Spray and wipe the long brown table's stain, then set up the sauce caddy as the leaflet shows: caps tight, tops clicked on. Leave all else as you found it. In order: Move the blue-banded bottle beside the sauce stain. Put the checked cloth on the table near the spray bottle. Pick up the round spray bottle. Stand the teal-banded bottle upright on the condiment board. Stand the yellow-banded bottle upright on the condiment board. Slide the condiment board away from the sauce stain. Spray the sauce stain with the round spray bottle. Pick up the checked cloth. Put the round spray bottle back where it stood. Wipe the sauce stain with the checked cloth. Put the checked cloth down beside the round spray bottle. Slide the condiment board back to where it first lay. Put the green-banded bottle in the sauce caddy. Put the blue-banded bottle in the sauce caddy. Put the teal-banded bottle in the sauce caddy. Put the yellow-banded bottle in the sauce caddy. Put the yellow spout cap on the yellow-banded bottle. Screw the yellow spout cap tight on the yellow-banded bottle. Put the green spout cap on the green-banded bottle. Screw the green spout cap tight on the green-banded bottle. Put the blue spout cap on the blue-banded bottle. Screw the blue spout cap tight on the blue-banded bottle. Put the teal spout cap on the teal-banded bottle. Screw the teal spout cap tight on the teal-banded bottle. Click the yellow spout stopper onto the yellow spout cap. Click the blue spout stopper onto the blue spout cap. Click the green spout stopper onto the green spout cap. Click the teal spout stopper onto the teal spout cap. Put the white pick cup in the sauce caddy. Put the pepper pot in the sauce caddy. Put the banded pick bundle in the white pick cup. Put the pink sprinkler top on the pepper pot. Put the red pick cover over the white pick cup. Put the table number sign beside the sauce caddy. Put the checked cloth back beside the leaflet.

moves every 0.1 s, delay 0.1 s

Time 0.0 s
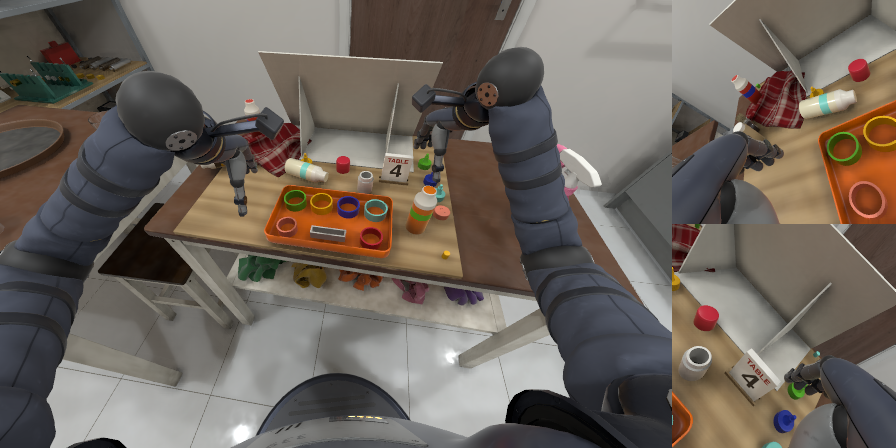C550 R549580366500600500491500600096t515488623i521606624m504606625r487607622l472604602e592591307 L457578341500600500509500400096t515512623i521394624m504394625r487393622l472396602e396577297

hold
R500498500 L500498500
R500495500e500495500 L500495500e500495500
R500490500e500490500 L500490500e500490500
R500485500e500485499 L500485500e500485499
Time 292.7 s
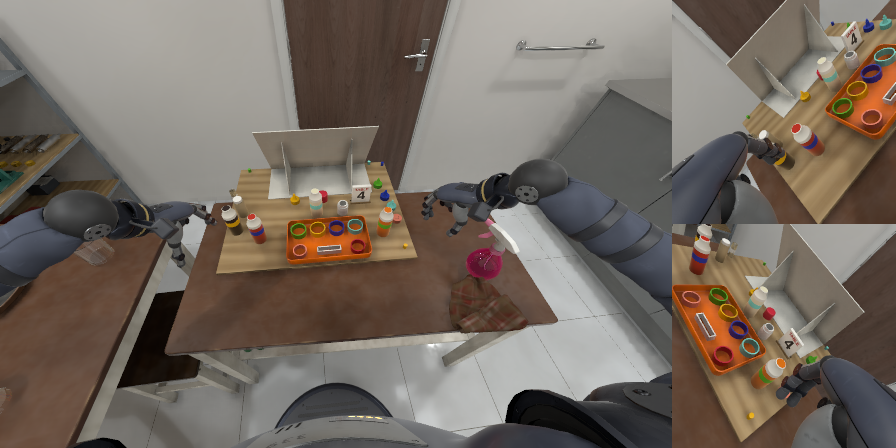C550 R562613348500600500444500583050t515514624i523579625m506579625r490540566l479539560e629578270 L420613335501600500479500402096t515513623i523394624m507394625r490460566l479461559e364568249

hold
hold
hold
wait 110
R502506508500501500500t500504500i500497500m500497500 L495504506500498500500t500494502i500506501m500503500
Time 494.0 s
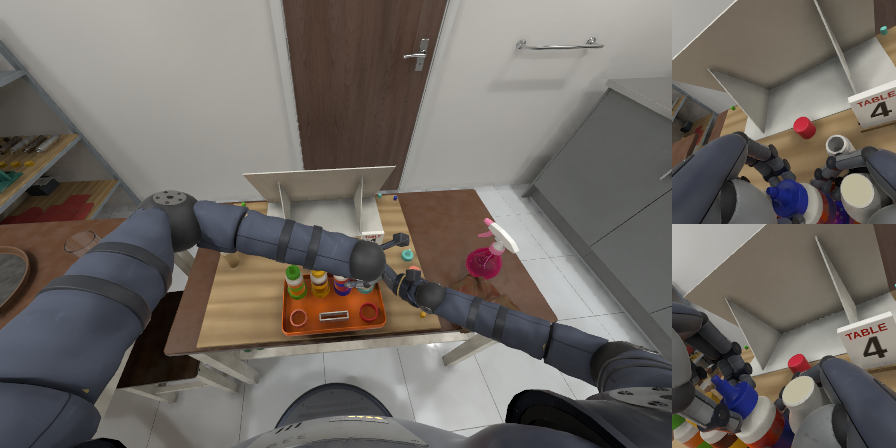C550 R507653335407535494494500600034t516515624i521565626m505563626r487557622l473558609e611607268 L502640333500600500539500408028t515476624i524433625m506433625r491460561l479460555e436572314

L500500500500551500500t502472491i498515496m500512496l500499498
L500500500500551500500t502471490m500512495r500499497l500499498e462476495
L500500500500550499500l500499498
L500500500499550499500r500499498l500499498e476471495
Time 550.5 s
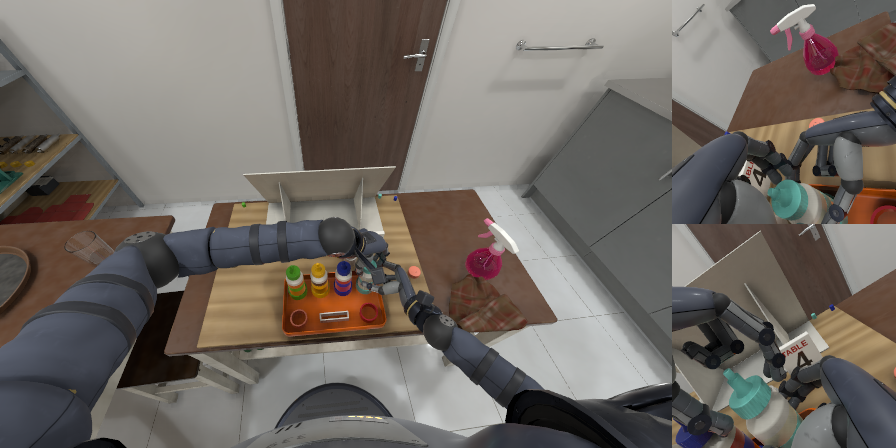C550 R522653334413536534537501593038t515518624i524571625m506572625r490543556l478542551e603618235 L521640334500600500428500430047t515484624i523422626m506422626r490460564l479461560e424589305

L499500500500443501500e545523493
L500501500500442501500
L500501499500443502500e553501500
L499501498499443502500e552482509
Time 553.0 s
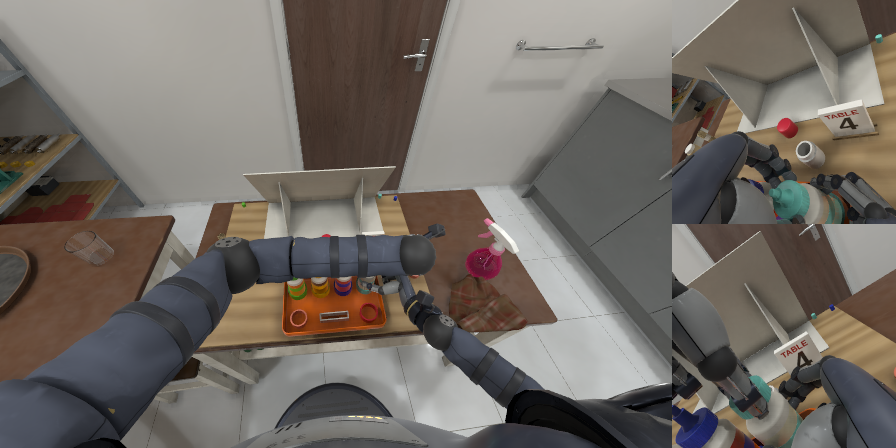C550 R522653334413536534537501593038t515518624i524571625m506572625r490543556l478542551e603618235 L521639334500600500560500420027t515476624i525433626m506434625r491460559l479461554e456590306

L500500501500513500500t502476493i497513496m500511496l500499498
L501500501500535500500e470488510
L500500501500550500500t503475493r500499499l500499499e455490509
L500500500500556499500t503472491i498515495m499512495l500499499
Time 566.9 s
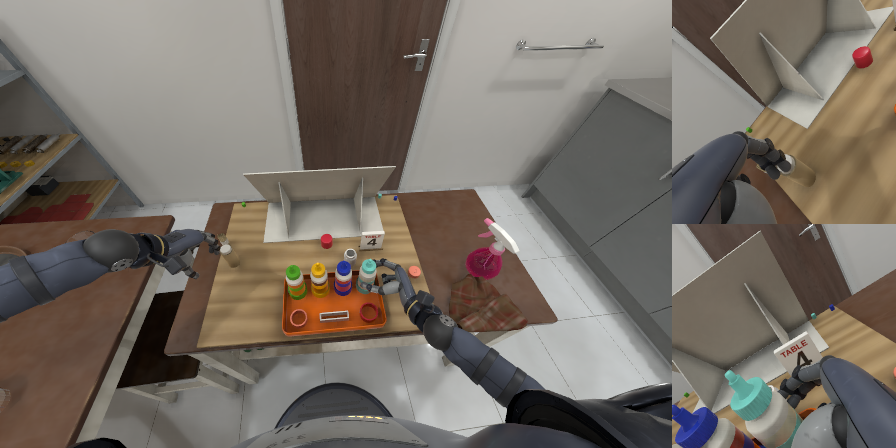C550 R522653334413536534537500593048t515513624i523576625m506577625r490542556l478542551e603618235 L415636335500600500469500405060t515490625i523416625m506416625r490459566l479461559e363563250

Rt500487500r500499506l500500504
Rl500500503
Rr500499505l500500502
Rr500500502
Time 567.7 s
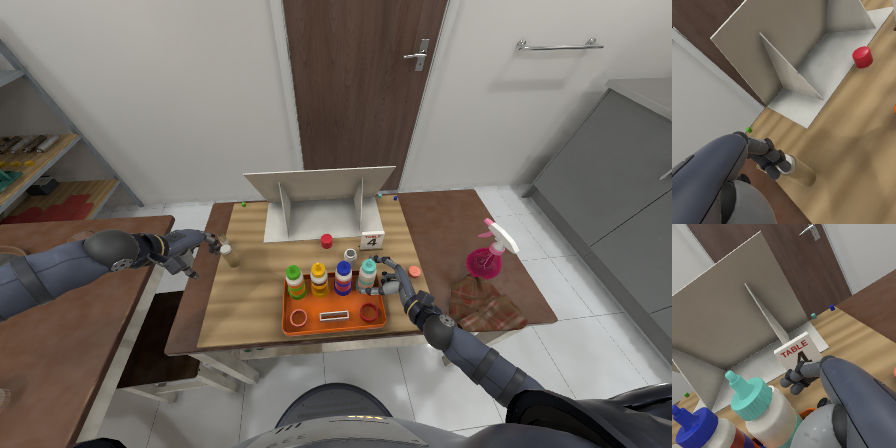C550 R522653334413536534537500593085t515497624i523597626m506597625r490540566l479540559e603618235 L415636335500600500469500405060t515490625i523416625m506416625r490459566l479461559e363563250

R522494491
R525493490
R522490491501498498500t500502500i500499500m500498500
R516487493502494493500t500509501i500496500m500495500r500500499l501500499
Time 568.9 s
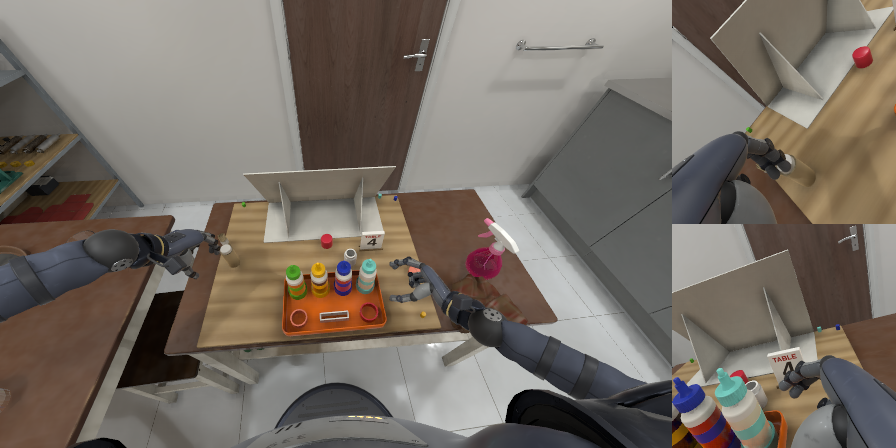C550 R538647327419555519516489598074t515502624i523592626m506592625r490540566l479539560e624596239 L415636335500600500469500405060t515490625i523416625m506416625r490459566l479461559e363563250

R508502496503491489500t500509500i500497500m500495500r500500499l500500499
R511503494504486483500t500505500i500496500r499500500l501500500
R512504493504484481500i500496500m500496500r500500501l501500500
R513504493504484481500t500502500i500496500m500495500r500500501
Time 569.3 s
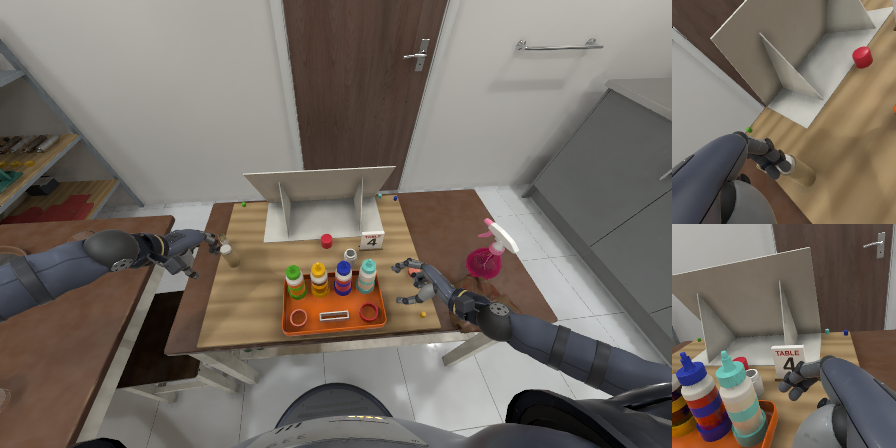C550 R541649325427568511499483599065t515508624i523589626m506587625r490540566l479539559e629589245 L415636335500600500469500405060t515490625i523416625m506416625r490459566l479461559e363563250

R513504492504484481500i500496500
R513504492504484481500t500505500i500496500m500495500
R512504492504485482500i500496500m500496500
R511504492504486483500t500504500i500496500m500495500
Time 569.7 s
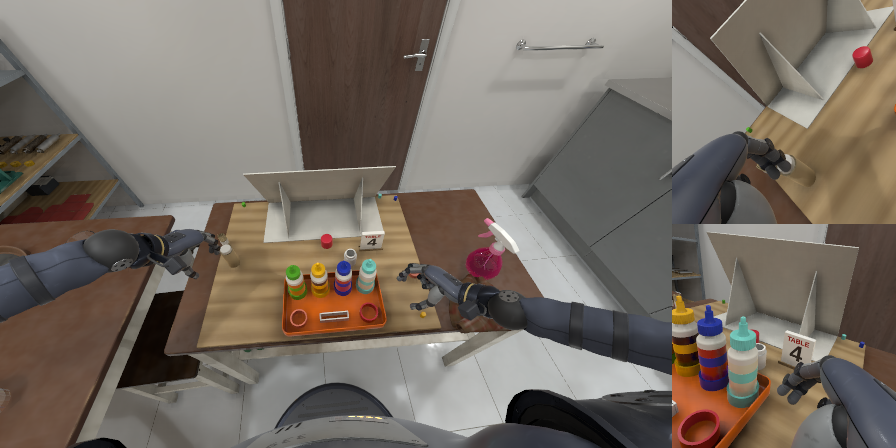C550 R548651321447585501471481594057t515511624i523584626m506582625r490540566l479539559e634573258 L415636335500600500469500405060t515490625i523416625m506416625r490459566l479461559e363563250

R511504492504486483500t500504500i500495500m500496500e500483512
R511505492504486483500t500504500i500495500m500495500e500485510
R511506490503485482500t500504500i500495500m500496500e500487509
R512506491504484481500t500504500i500495500m500495500
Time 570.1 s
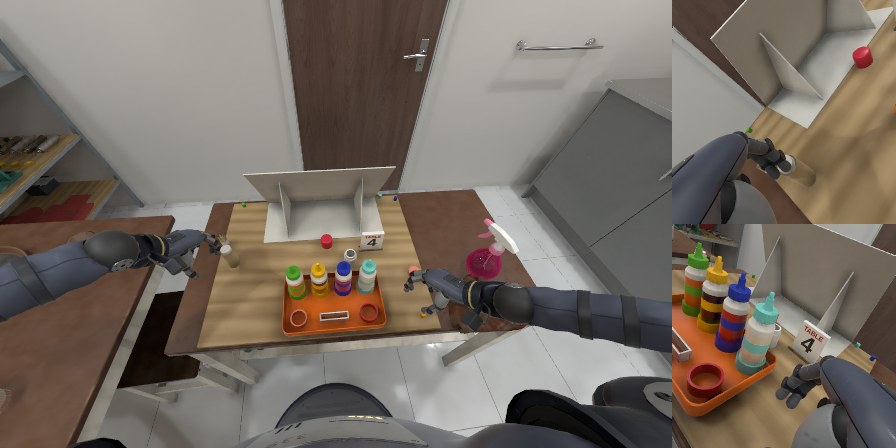C550 R553654318470595498448486585046t515516624i523578626m506576625r490540566l479539559e634565263 L415637335500600500469500405060t515490625i523416625m506416625r490459566l479461559e363563250

R511506490504483481500t500504500i500495500m500496500
R511506490504484481500t500504500i500496500
R507504493503489487500t500501500i500499500
R502502497501495494500t500508499i500495499m500496499r500500498l500500499
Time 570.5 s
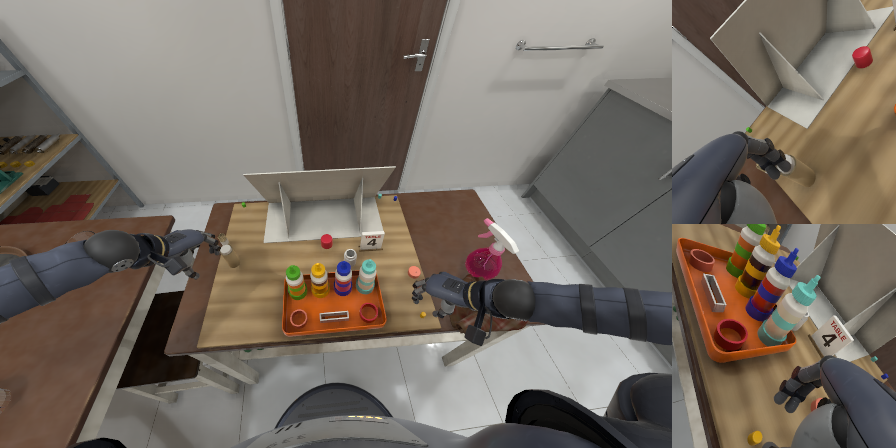C550 R559657314497600500429498570037t515520624i523572626m506572625r490540566l479539559e634561266 L415637335500600500469500405060t515490625i523416625m506416625r490459566l479461559e363563250

Rt500501500i500499500m500499500r500500499l499500500
Rt500507499i500496499m500497499r500500499l500500499
Rt500498501i500501501m500502501r500500501l500500501
R501508499i500501500
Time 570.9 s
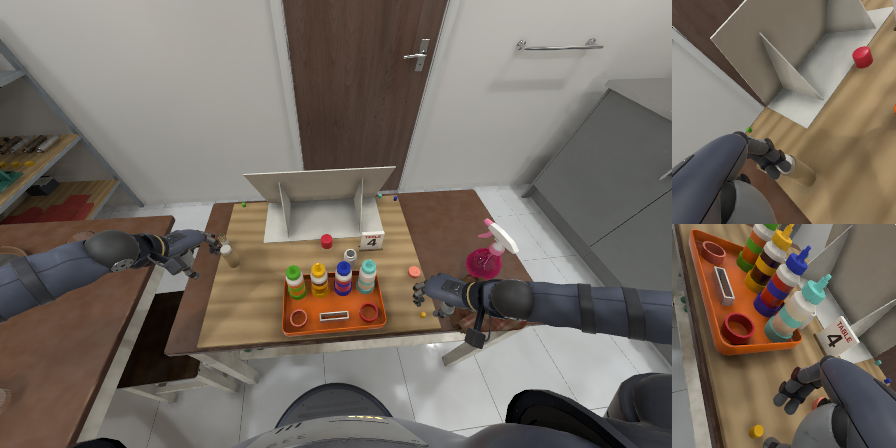C550 R559657313500600500427500568029t515525624i523569625m506569624r490540565l479539559e634561266 L415637335500600500469500405060t515490625i523416625m506416625r490459566l479461559e363563250

R502520498
R501526498
R500525499
R500516499
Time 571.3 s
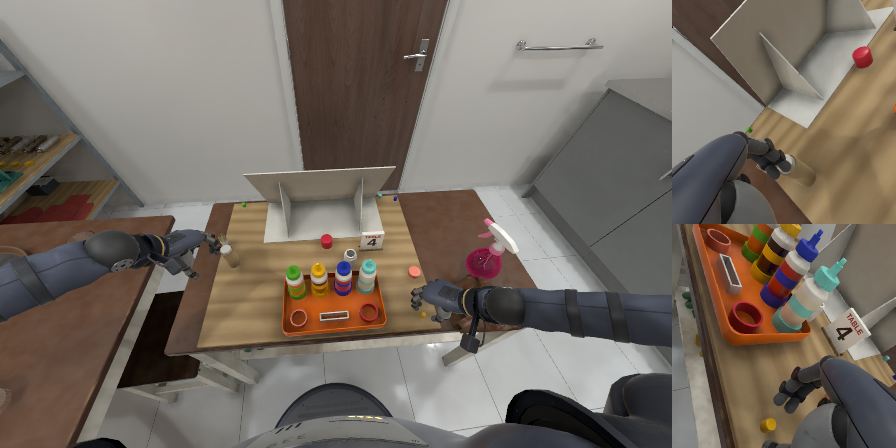C550 R560665313500600500427500568033t515523625i523571625m506571626r490540566l479539560e633565268 L415637335500600500469500405060t515490625i523416625m506416625r490459566l479461559e363563250

R500506500
hold
Rt500504500i500498501m500497500
Rt500507500i500496501m500495500
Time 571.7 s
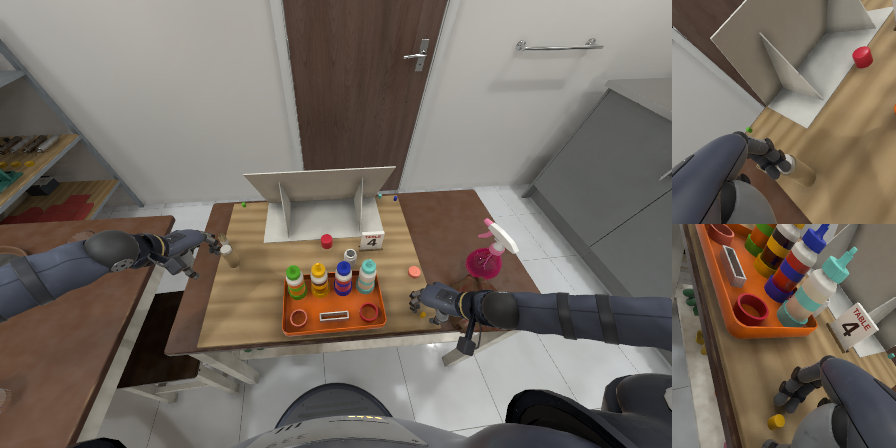C550 R560668313500600500427500568033t515523625i523571625m506571626r490540566l479539560e632568269 L415637335500600500469500405060t515490625i523416625m506416625r490459566l479461559e363563250

Ri500495500m500494500
Rt500506500i500493500m500494500
Rt500505500i500493500m500494500
Rt500505500i500494500m500494500
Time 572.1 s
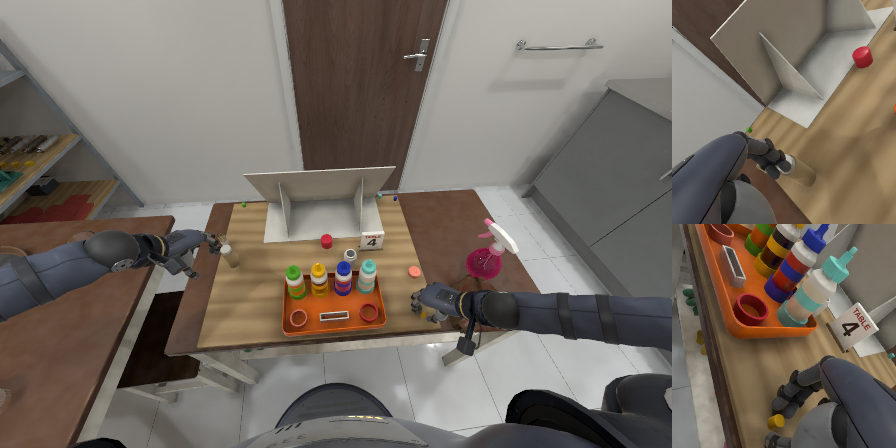C550 R560668313500600500427500568019t515530625i523564626m506564626r490540566l479539560e632568269 L415637335500600500469500405060t515490625i523416625m506416625r490459566l479461559e363563250

Rt500505500i500493500m500494500
Rt500505500i500493500m500494500
Rt500506499i500493499m500494499
Rt500501500i500498499m500494500
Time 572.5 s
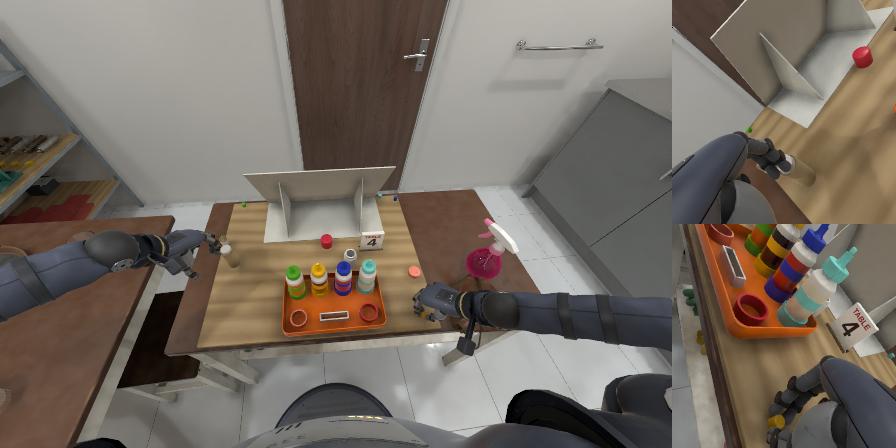C550 R560668313500600500427500568007t515535625i524557627m506557626r490540566l479539560e632568269 L415637335500600500469500405060t515490625i523416625m506416625r490459566l479461559e363563250

Rt500506498i499495498m500498499
Rt501511496i499494498m500497498r500500498l500500498
Rt501512496r500500497l501500497
Rr500500497
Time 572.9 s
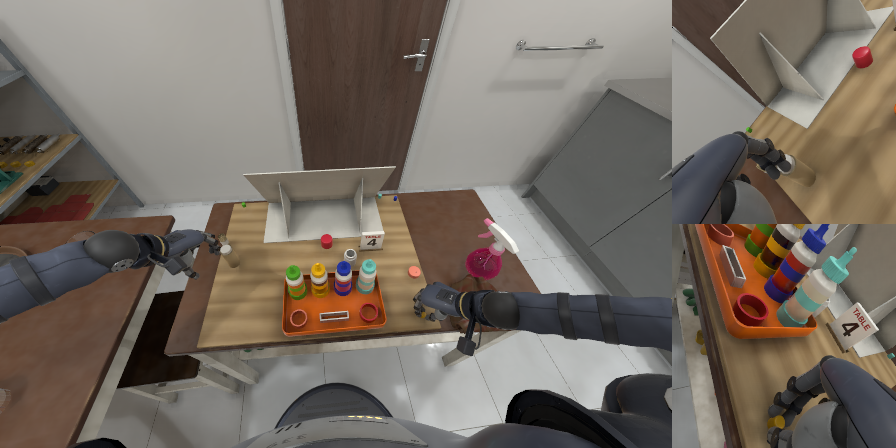C550 R560668313500600500427500568005t515535625i524556626m506556626r490540565l478539559e632568269 L415637335500600500469500405060t515490625i523416625m506416625r490459566l479461559e363563250

Rt501509497r500500497l501501497
Rr500500497
hold
Rt502509498i498494498r500500497l500500498
hold
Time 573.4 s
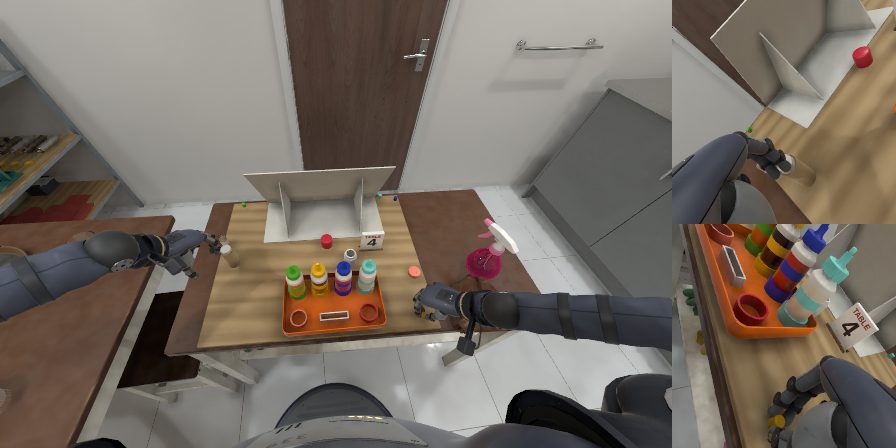C550 R560668313500600500427500568005t515536624i525556626m507556626r490540561l479540555e632568269 L415637335500600500469500405060t515490625i523416625m506416625r490459566l479461559e363563250

R500499500
R499485500t502510497r500501498l500501498
R497468501
R488461503
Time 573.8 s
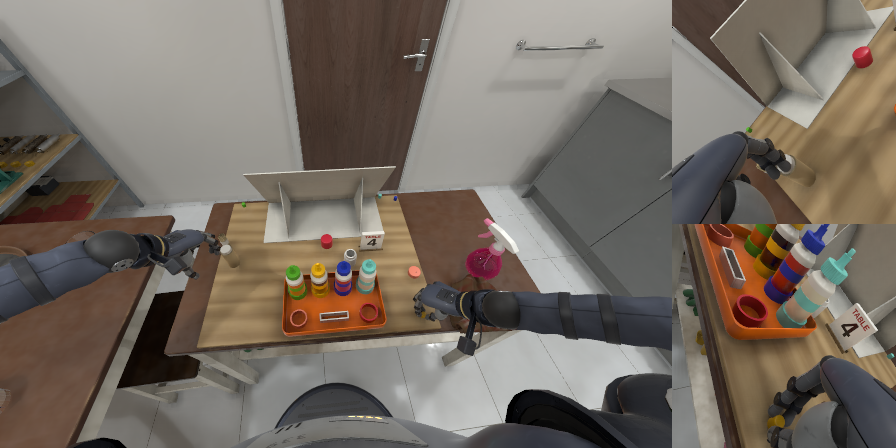C550 R560666313500600500427500568005t515536625i524556626m507556626r490540559l479540553e633566269 L415637335500600500469500405060t515490625i523416625m506416625r490459566l479461559e363563250

R476463506i499493498m499496498r499501499l500501499
R466467509500499500500t502511497
R460471511r500501499
R457473511500499500500i498492497m500496498r500501499e487505534
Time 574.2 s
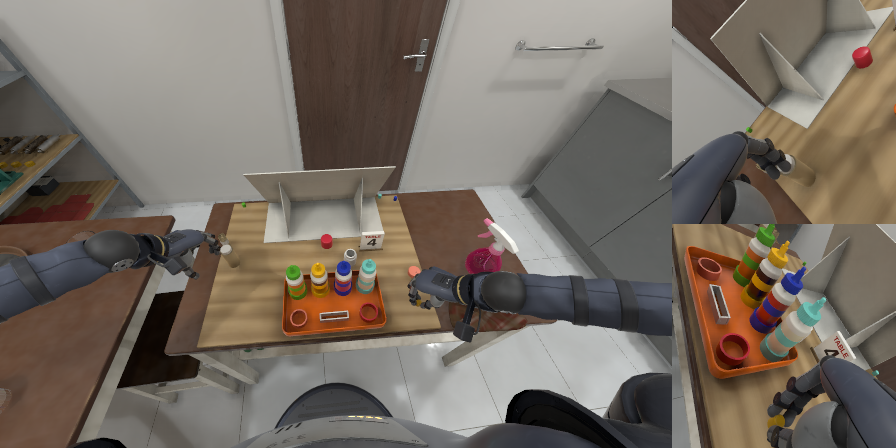C550 R551650315500600500427500568005t515536625i525556626m506555625r490541557l478542551e633563270 L415637335500600500469500405060t515490625i523416625m506416625r490459566l479461559e363563250

R457472511500499500500
R458472511500498500500r500501499
R457472511t502511496m500496498
R458472512500499501500
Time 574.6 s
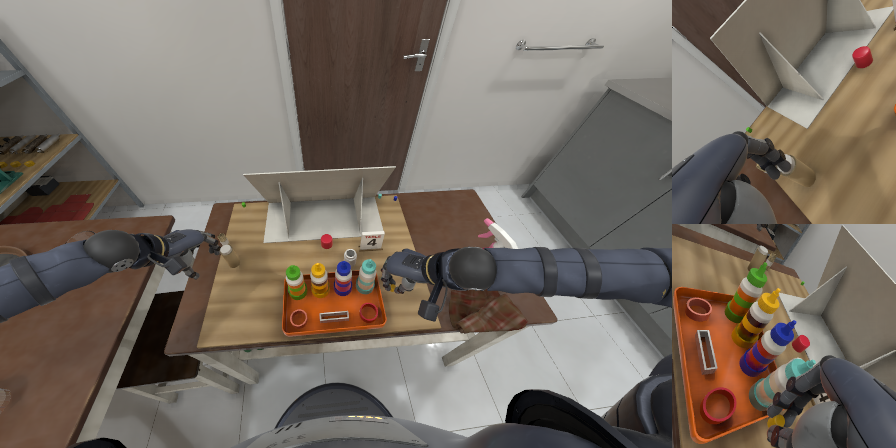C550 R533638320500600500425500567004t515536625i525556626m506555625r490542556l478542551e626565285 L415637335500600500469500405060t515490625i523416625m506416625r490459566l479461559e363563250

R458473512500499501500t502512496i497492497e470497539
R458473511500499500500
R457472511500498500500
R457472511
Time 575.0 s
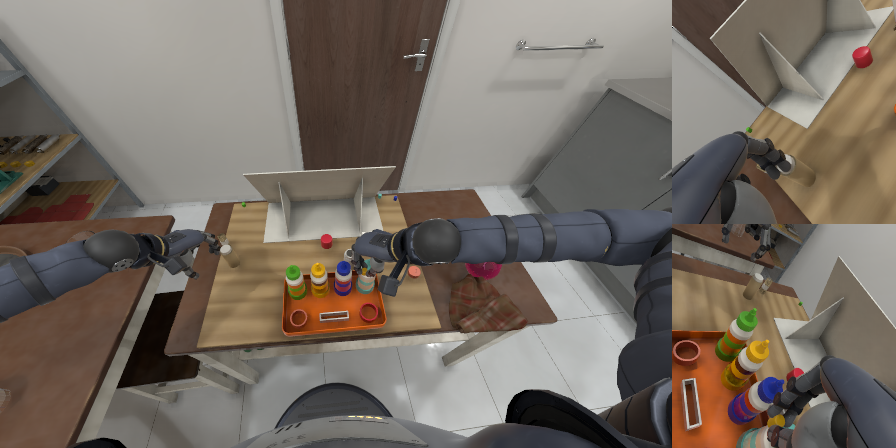C550 R514626325500600500424500565004t515537624i524556626m506555625r490543556l478542551e613564302 L415636335500600500469500405060t515490625i523416625m506416625r490459566l479461559e363563250

R458473511501499500500
R459478511501499500500e461491527
R461486510e462492523
R472503507500499500500
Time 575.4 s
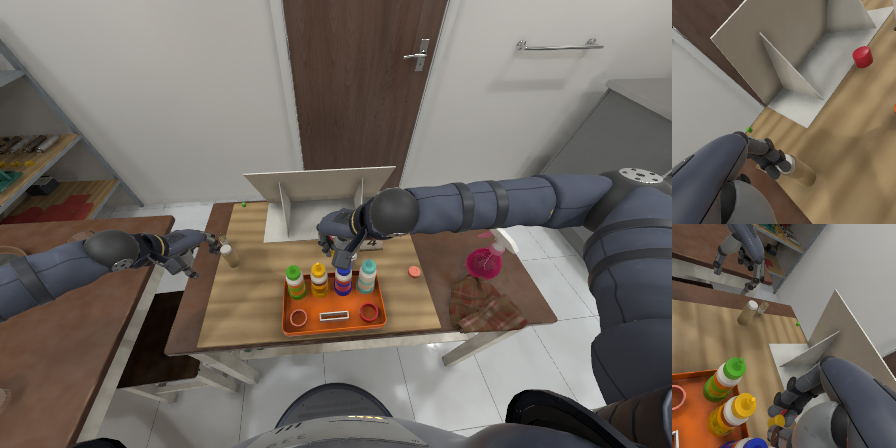C550 R496615330500600500423500564004t515537624i524556626m506555625r490543556l478542551e596561315 L415636335500600500469500405060t515490625i523416625m506416625r490459566l479461559e363563250

R486520504
R496530501
R500530500
R500520499
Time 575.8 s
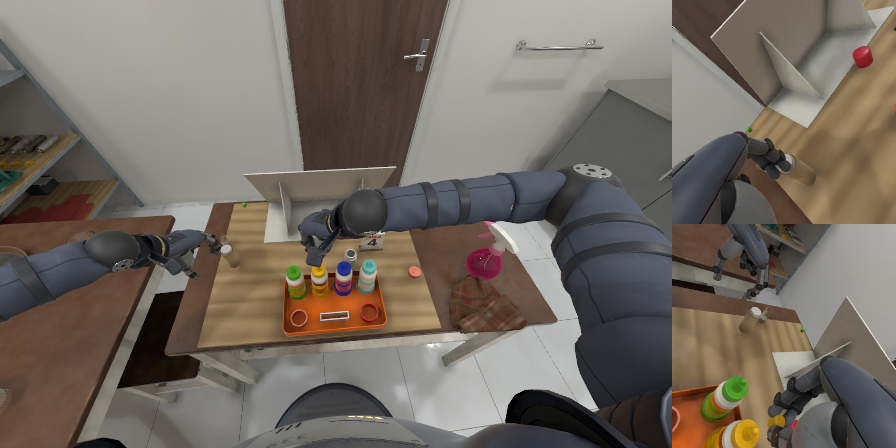C550 R488621332500600500422500563004t515537624i524556626m506555625r490543556l478542551e588565319 L415637335500600500469500405060t515490625i523416625m506416625r490459566l479461559e363563250

R500508500
hold
hold
hold
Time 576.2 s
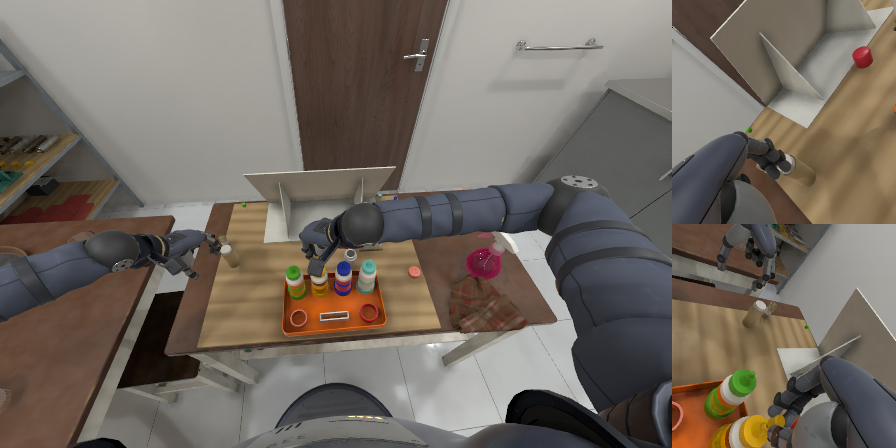C550 R488627332500600500422500563004t515537624i524556626m506555625r490543556l478542551e588568318 L415637335500600500469500405060t515490625i523416625m506416625r490459566l479461559e363563250

R501501500
R501504499
R500506499
R500506500
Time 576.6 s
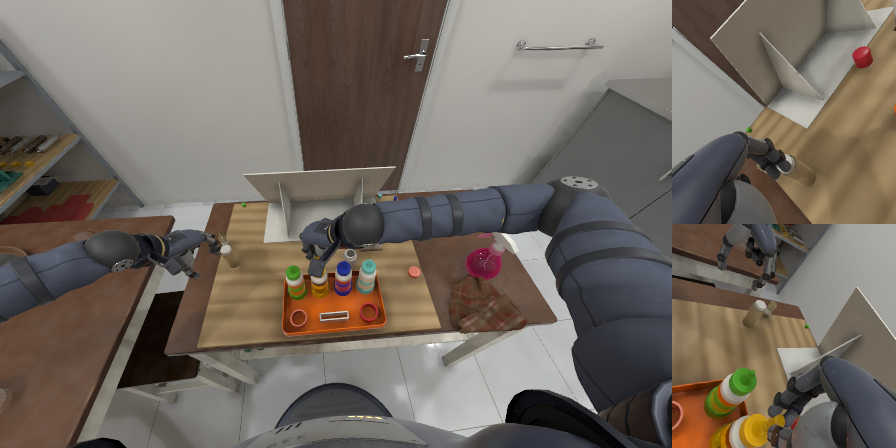C550 R488628331500600500422500563004t515537624i524556626m506555625r490543556l478542551e588569318 L415637335500600500469500405060t515490625i523416625m506416625r490459566l479461559e363563250

R500505500
R501506499
R500506499
R500504500
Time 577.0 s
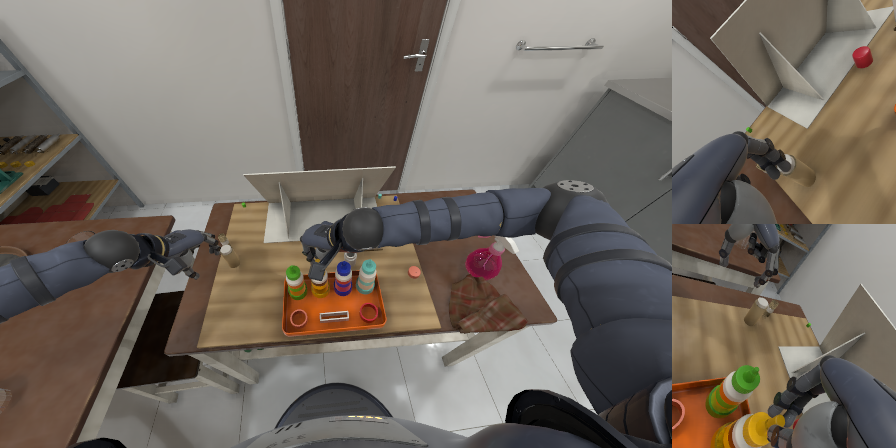C550 R488630331500600500422500563004t515537624i524556626m506555625r490543556l478542551e588570318 L415637335500600500469500405060t515490625i523416625m506416625r490459566l479461559e363563250

hold
hold
R501502500t503514495i498489496
R501503500t503521492i497486494m500493497
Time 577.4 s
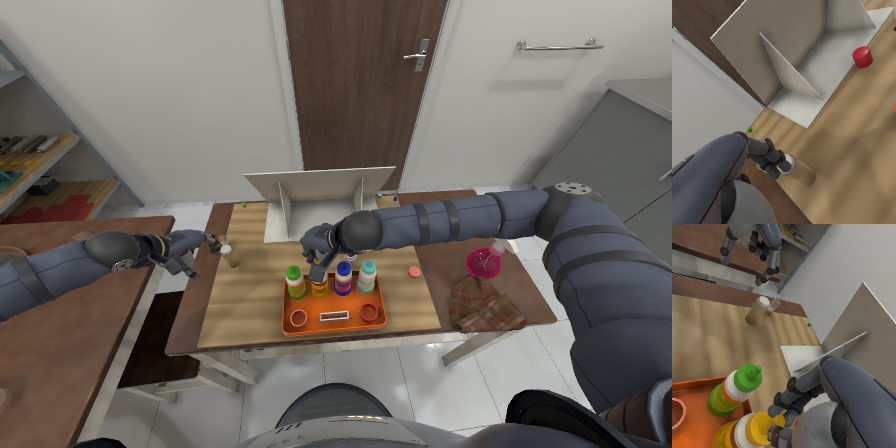C550 R488631331500600500422500563004t515537624i524556626m506555625r490543556l478542551e588571318 L415637335500600500469500405060t515490625i523416625m506416625r490459566l479461559e363563250

R500503500t503522491i496485494m500492496
R500504500
hold
hold
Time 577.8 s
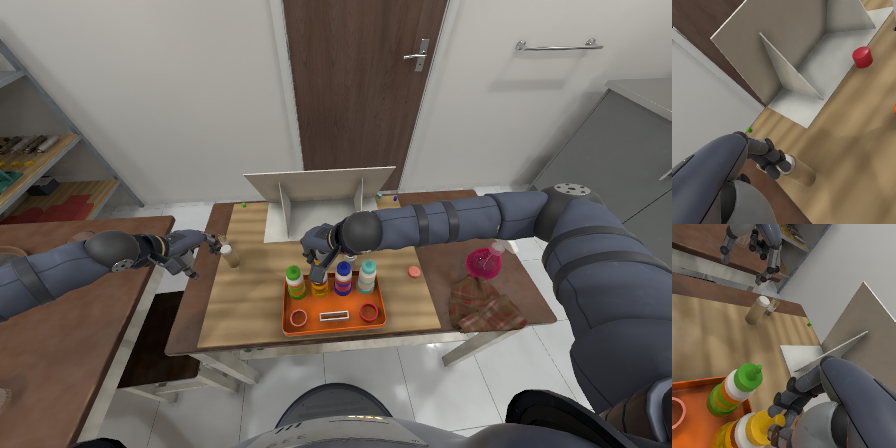C550 R488631332500600501422499563003t516537624i524556626m506554624r490543556l478542551e588571318 L415637335500600500469500405060t515490625i523416625m506416625r490459566l479461559e363563250

R501501500 L499488511t500499500
R500500500t502516494i498488496m500495498e501497501 L498477524t500494500i500503500m500503500l500500499
R500500501t501505498i499496498m500498499e499495502 L497477537t500497500l501500500
Rt500499500i500501500m500501500e500497501 L497485544500501500500t500494500i500503500m500503500
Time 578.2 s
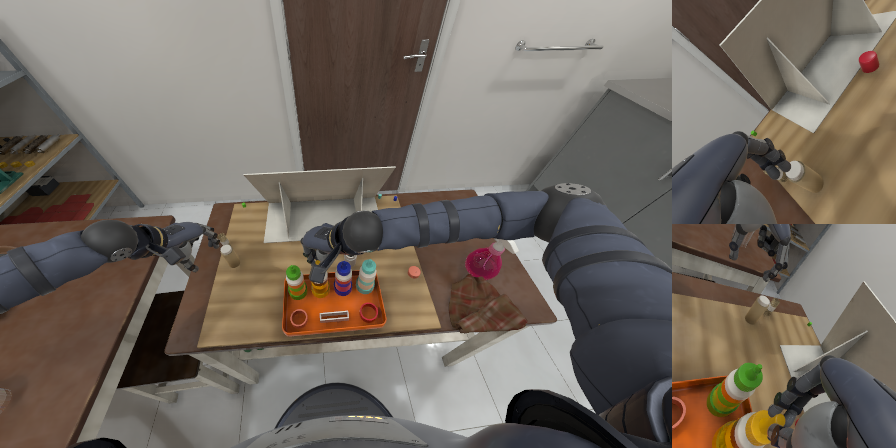C550 R488631332500600501422499563003t516537624i524556626m506555625r490543556l478542551e588571318 L414632340500600500469500405058t515489625i523416625m506416625r490459566l479461559e363563253

Rt500498500i499502500m500502500 L496488548t501485498i500508499m500508499r500500497l500500498
R501497500t500497500i500503500m500503500 L496488549500501500500t500496500i500505500m500505500r500501500l500500501
R509484501500501500500t500496500i500504500m500504500 L496488548i500501500m500501500r500500501l500500501
R519470503500502500500i499505499m500505500r500499502l500499501 L496488548501501500500t500496500i500504500m500503500r499500500l500500499e518501535
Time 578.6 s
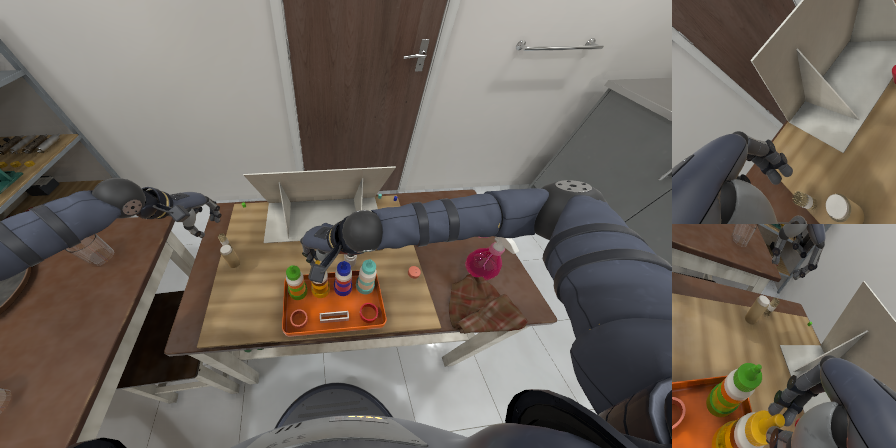C550 R489631331500600500422500563009t516534624i524559627m506557625r490543556l478542551e588570318 L413626359500600499468499405039t516478624i523424625m506424625r490460564l479461558e368565266

R534470504500503500500t500491500i499510499m500511500r500497503l500498504 L496488547t500498500i500501500m500501500r500500501l500501500e521500537
R546478506500504500500t499498500i500503499m500504500r500498506l500499503 L496488548501501501500t500490498i500505499m500505499r500500498l500500499e524499536
R551484511499504500500t499494500i500506500m500507501r500499504l501499505 L497488548t499501500i500501500m500501500r500500501l500500501e528499537
R551485516499504500500i500503500l501499504 L497489545501501500500t500493499i500504500m500504500r500500499l500499500e530499536
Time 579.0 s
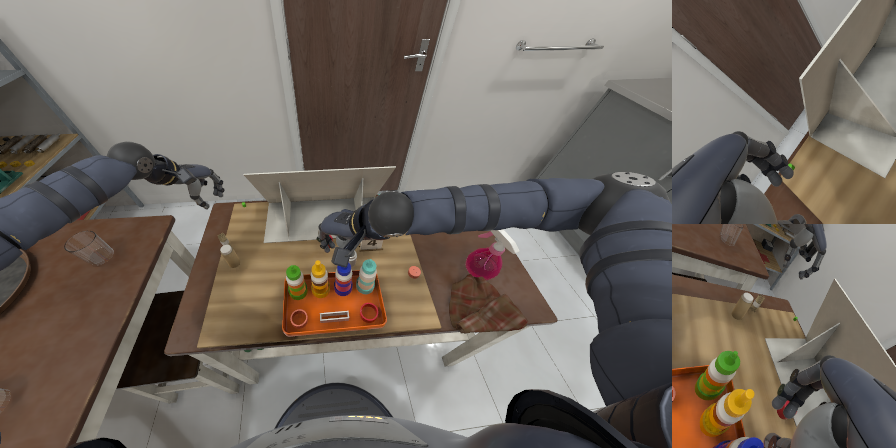C550 R502620334500600501425499567024t515528624i524567625m506566625r490540559l478540554e601562312 L411621380500600500466500406035t516476624i523426625m506425625r490460565l479461559e378565282

R548487523500504500500t500496500r500500502l501499504 L498494528t500504501i500501501m500502501r500500501l500500501
R544488529500503500500m500502500r500500502l500500502 Lt500496500i500502500m500502500l501500500
R540489535500503500500r500500502l500500502 Lt500505501i501500500r500500501l500500501
R537490539500503500500t500499500r500500502l500500501 Li501500500
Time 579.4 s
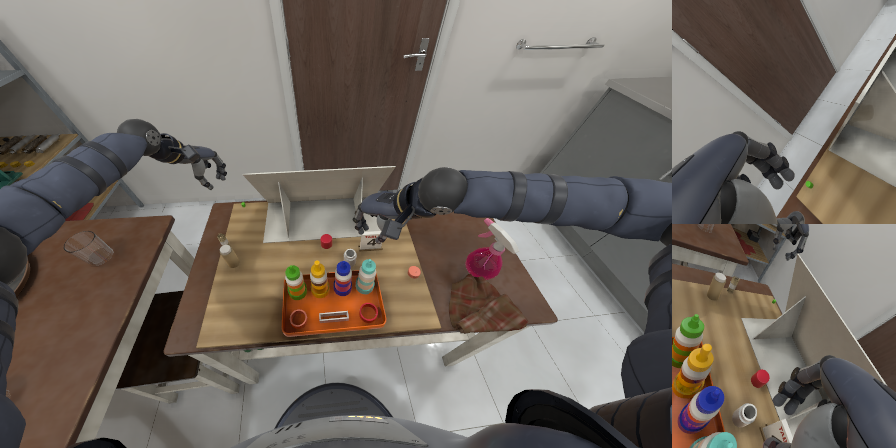C550 R522614343499600500429499571031t515524624i524570625m506570625r490540563l479539559e616556300 L410618392500600500465500406031t515474624i523429625m506429625r490460565l479461559e386564292

R534492543r500500502e506491494 L499500500i500499500
R533494545500502499500i500501500m500501500
R531494546500503499500 Li499500500
R530493546
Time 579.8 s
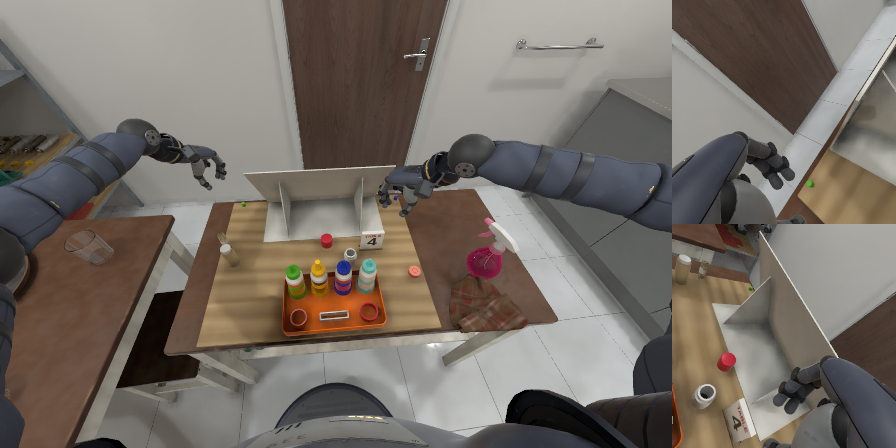C550 R537610361500600500432500573032t515523624i524570625m506570625r490540565l479539560e619552297 L410617392500600500466500406034t515478625i524428625m506429625r490460566l478461560e385564292

R531493545500502500500
R531493545500502500500t500499500
R531493545501502500500
R530495545501502500500
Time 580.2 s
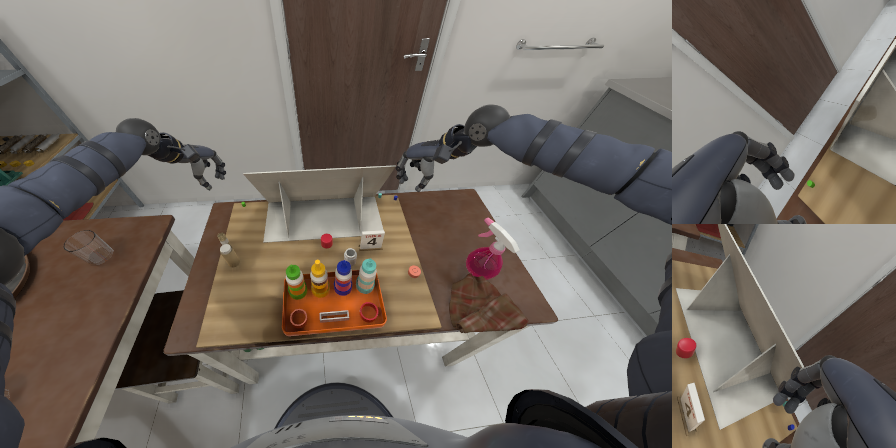C550 R551607381499600499434500575033t515523624i524571625m506571625r490540566l479539560e616553301 L410617392500600501466501406034t515478625i523429625m506429625r490460566l478461560e385564292

R528503542500502499500e481503517
R524513536501502499500e481505516
R515526521
R506534508
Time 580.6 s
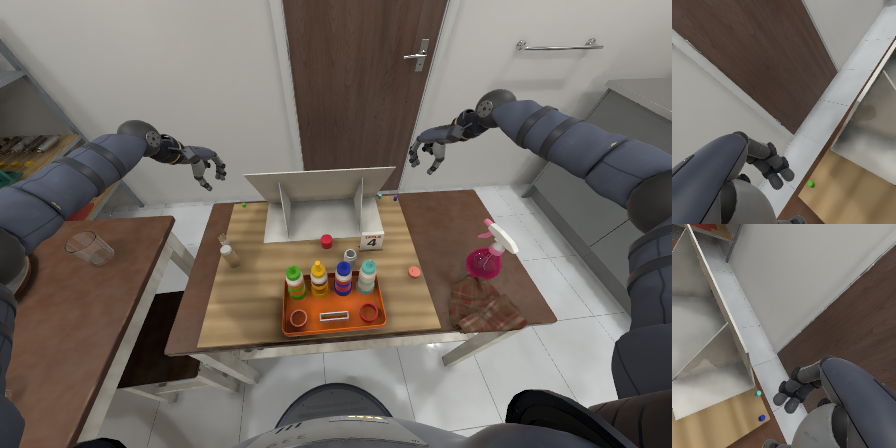C550 R562609398499600500436500577033t515523624i524571625m506571625r490540566l479539560e608556308 L410618392500600501466501406034t515478625i523429625m506429625r490460566l478461560e386565292

R502524501
R500509499
hold
hold
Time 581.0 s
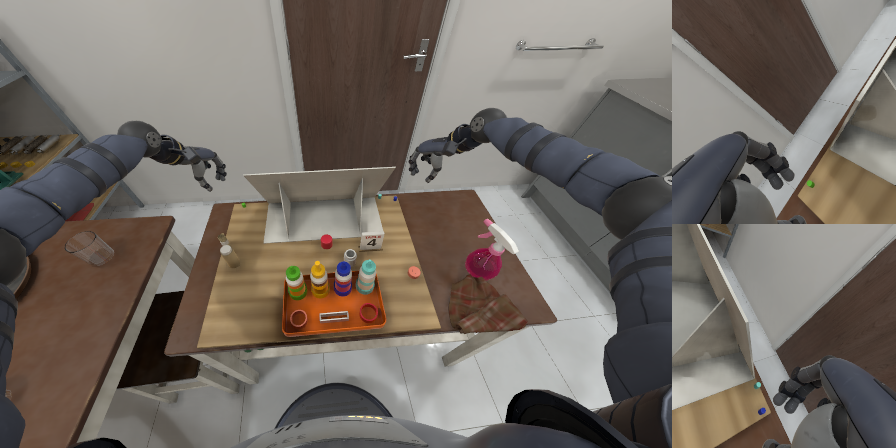C550 R564619400500600500436500577033t515523624i524571625m506571625r490540566l479539560e606560309 L410618392500600500466500406034t515478625i523429625m506429625r490460566l478461560e385565292

B501500500
B509500500
R501500501 B524500500
B537500501
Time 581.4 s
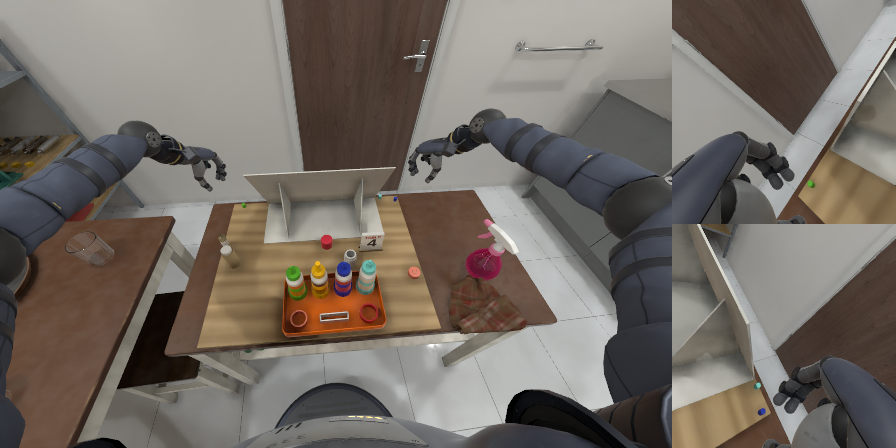C550 R564618401500600501436499577033t515523624i524571625m506571625r490540566l479539560e606561310 L410618393500600501466501406034t515478625i523429625m506429625r490460566l478461560e386565293

B541500501
B535500501
B522500501
hold
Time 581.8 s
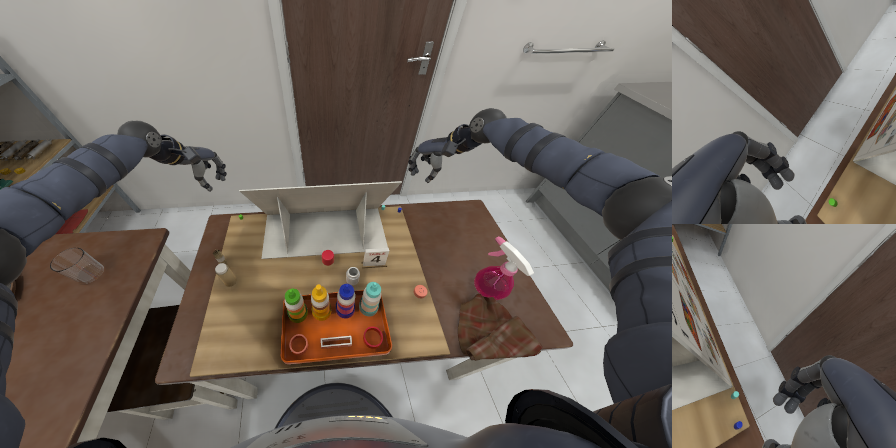C551 R564620400500600500436500577033t515523624i524571625m506571625r490540566l479539560e606560306 L410619391500600500466500406034t515478625i523429625m506429625r490460566l478461560e386564290

hold
hold
hold
hold
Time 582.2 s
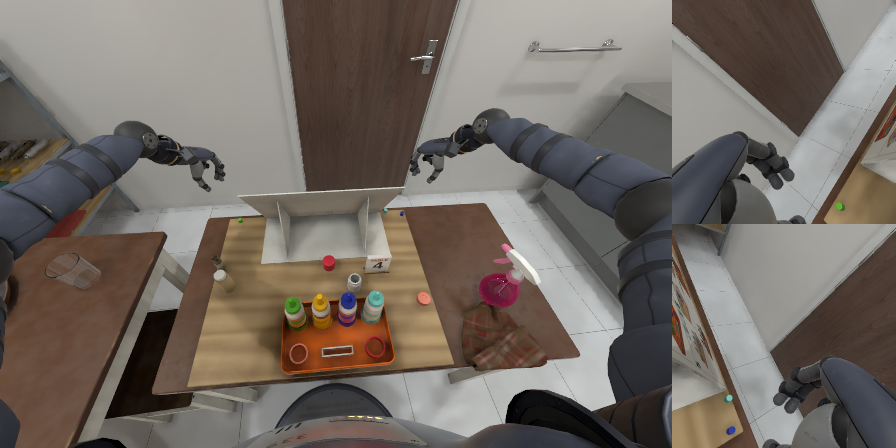C551 R564619397500600500436500577033t515523624i524571625m506571625r490540566l479539560e609560304 L410618389500600500466500406034t515478625i523429625m506429625r490460566l478461560e384564287

hold
R498509510498500500500
hold
hold
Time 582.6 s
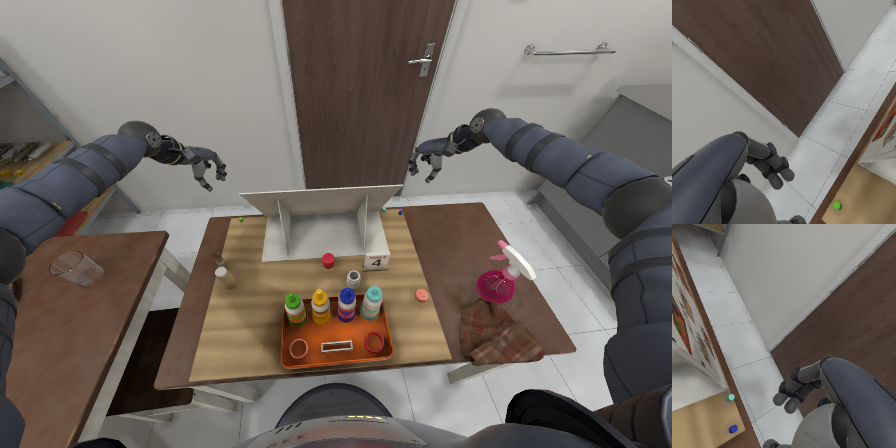C550 R564619400500600500436500577033t515523624i524571625m506571625r490540566l479539560e606560308 L410619392500600500466500406034t515478625i523429625m506429625r490460566l478461560e386565291

hold
R500501499 L500501499
R500510502e500508500 L500510502e500508500
R499517502e500515500 L500517502e500515500
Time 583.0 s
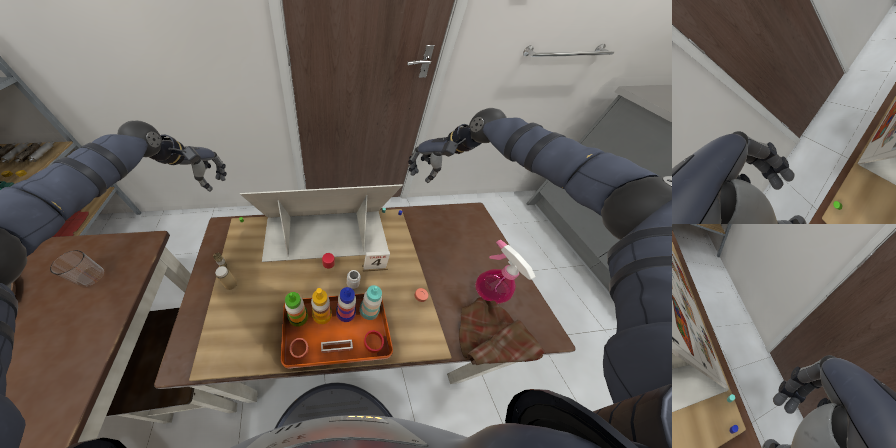C550 R564619401500600500436500577033t515523624i524571625m506571625r490540566l479539560e606561310 L410618393500600501466501406034t515478625i523429625m506429625r490460566l478461560e386565293

R500521500e500520500 L500522500e500520500
R500523499e499522501 L500523499e501522501
R500522499e499522500 L500522499e500522500
R500522500e500521500 L500521500e500521500
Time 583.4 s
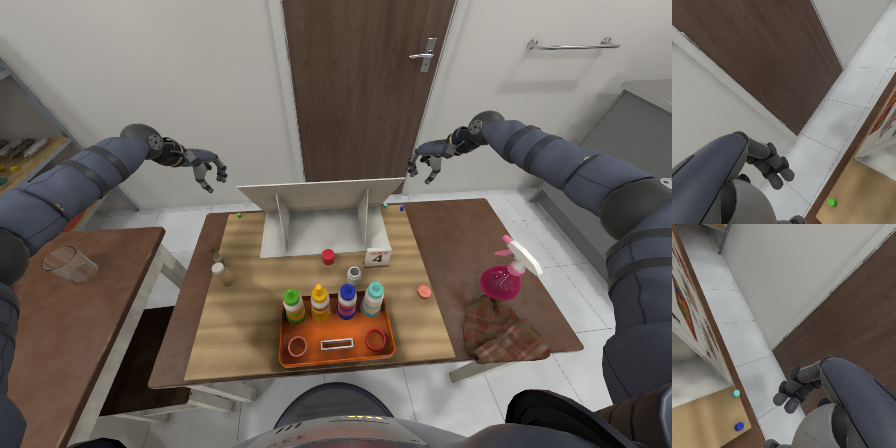C550 R564620401500600500436500577033t515523624i524571625m506571625r490540566l479539560e606561309 L410620392500600500466500406034t515478625i523429625m506429625r490460566l478461560e386566292

R500519500e500519500 L500520500e500519500
R500517500e500517500 L500517500e500517500
R500515500e500516500 L500515500e500517501
R500519499e500520500 L500519499e500520500
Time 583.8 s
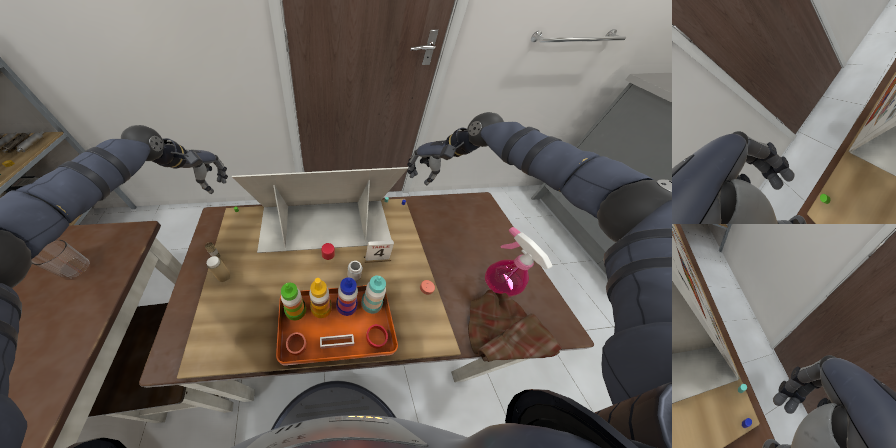C550 R564621400500600500436500577033t515523624i524571625m506571625r490540566l479539560e606562309 L410621392500600500466500406034t515478625i523429625m506429625r490460566l478461560e386566292

R500518500e500519500 L500518500e500518500
R500518500e500517500 L500518500e500517500
R500516500e500516500 L500516500e500517500
R500514499e500516500 L500514499e499517501
